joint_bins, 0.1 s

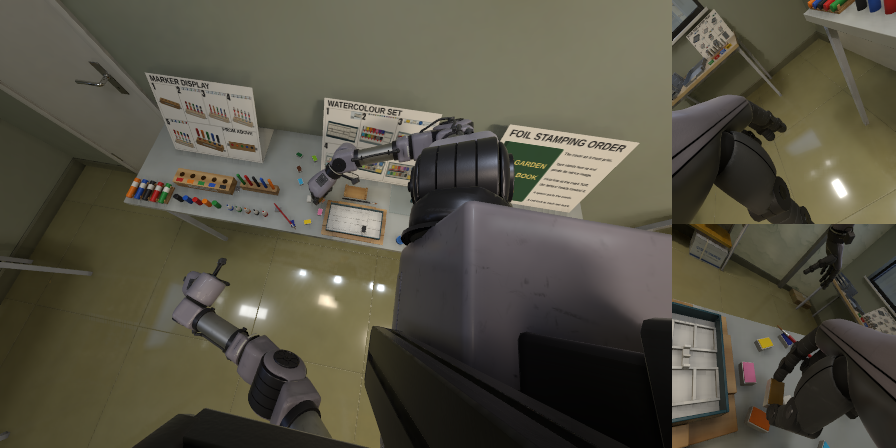R joints -30 48 102 83 -37 -70, 307 -417 56, 15 -1 -99, 61 79 9, 13, tips 14 27 124, 22 66 125, 5 44 65, -12 41 58, -27 39 53. L joints 35 -17 40 154 40 -160, 622 -24 60, 0 0 -100, -100 0 0, 96, tips 15 12 123, 26 -105 124, 5 -106 125, -16 -106 122, -40 -102 103. Torso joints 653. Base. Camera 170 -51 887, 6 -31 -95, -98 -19 0

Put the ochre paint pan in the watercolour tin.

118 131 134 138 129 110 0 128 128 128 128 128 128 128 128 127 128 128 128 128 128 128 128 128 128 128 128 128 255 128 128 128 128 128 128 128 128 128 128 128 128 128 128 128 128 128 128 128
